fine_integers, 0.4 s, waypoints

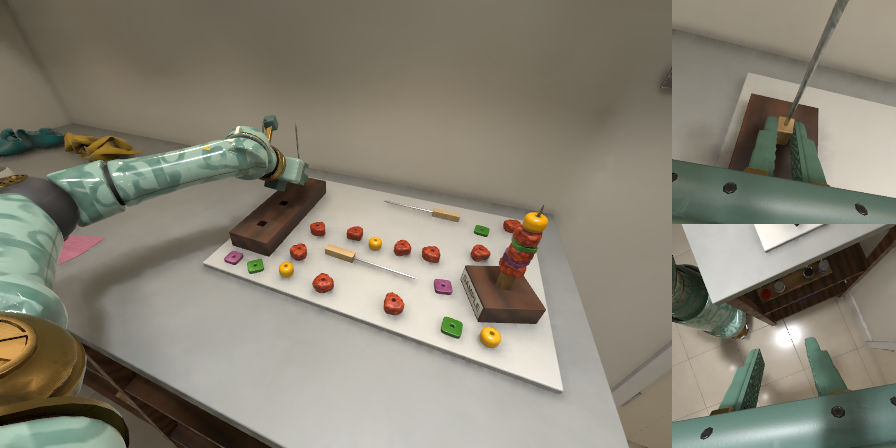R 545 -325 248, -4 42 -91, 100 8 0, 44. L 629 514 77, 78 20 -60, 26 -97 1, 15. Base. Head 38 37. Camera 190 54 404, 63 50 -60, 62 -79 0
54488,-32451,24837,-18856,-20522,-4194,4358,62901,51397,7737,-26911,-3574,-13509,1491,0,0,0,6662,6389

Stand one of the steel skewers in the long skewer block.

54496,-32455,24832,-18855,-20522,-4195,4358,62935,51414,7433,-26909,-3573,-13511,4057,7,-25,-1,6650,6391
